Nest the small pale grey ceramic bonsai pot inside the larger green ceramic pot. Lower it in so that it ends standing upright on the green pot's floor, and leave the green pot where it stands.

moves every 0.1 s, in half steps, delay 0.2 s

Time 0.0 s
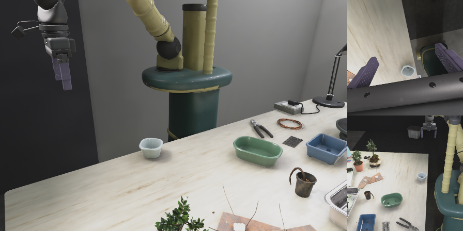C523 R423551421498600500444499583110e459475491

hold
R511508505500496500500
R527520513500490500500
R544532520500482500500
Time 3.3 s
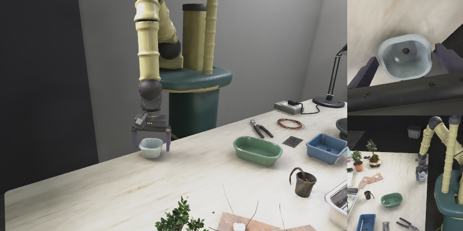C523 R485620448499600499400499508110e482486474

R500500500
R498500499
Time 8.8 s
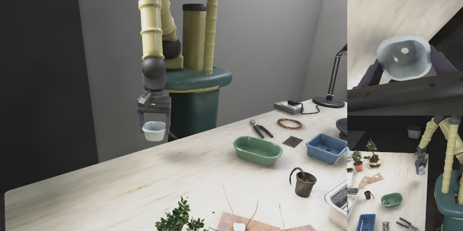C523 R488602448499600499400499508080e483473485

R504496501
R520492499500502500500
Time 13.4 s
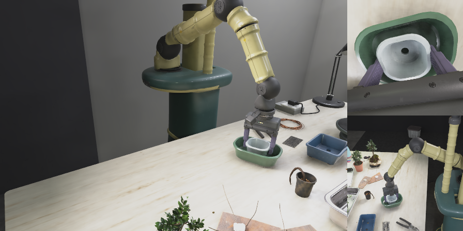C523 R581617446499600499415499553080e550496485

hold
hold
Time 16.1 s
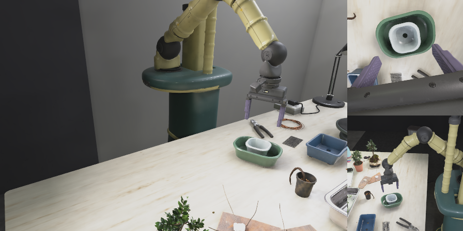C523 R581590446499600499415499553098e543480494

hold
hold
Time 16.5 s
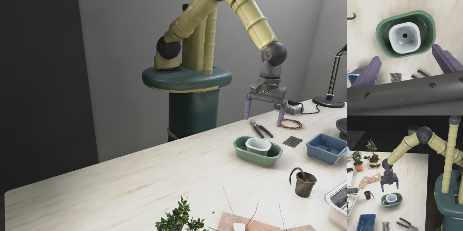C523 R581590446499600499415499553098e543480494

hold
hold
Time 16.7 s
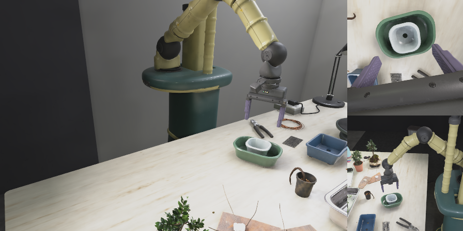C523 R581590446499600499415499553098e543480494

hold
hold
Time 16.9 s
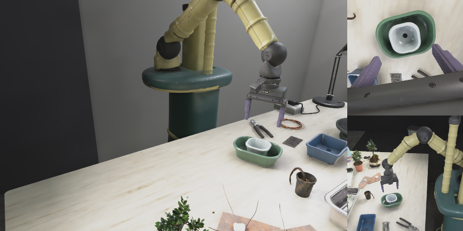C523 R581590446499600499415499553098e543480494

done
